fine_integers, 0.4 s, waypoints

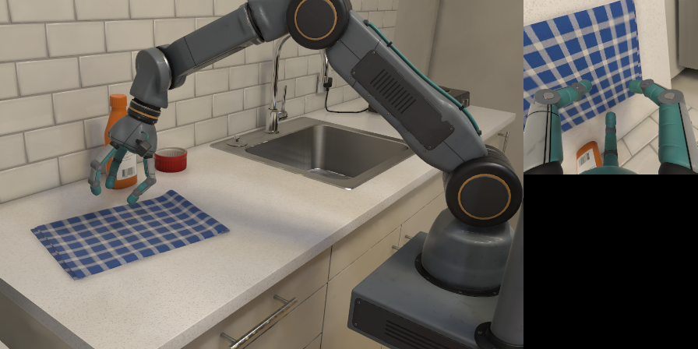R 650 320 1010, 17 35 -92, 83 45 33, 62, tips 0 -40 147, 33 19 147, -33 19 146. Camera -139 882 1412, 56 -74 -36, -78 -62 5
64952,32021,100983,-15059,-26543,-6255,6175,0,-3957,14696,3333,1903,14666,-3346,1940,14643

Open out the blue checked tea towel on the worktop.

61188,44328,98508,-16524,-22792,-7609,6418,0,-4003,14714,3475,1970,14690,-3500,2041,14667
